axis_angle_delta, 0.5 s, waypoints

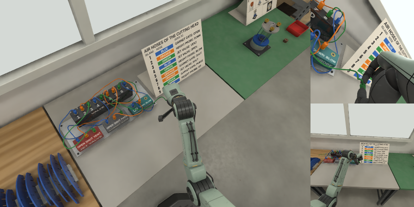R 706 -180 119, 8 -29 -95, 97 -20 14, 3, tips 21 38 128, 25 68 130, 8 53 76, -13 51 68. Base. Camera 384 187 948, 36 -30 -88, -52 -85 7

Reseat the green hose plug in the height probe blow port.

position: 5.9 4.9 3.1; rotation: 0.95 -0.22 -0.22 28.2; gripper: 0.1; thumb: 0.1 0.6 -0.2; index: 0.1 -0.6 -0.3; middle: 0.0 0.0 0.1; ring: 0.0 0.0 0.0
base: 0.0 0.0 0.0
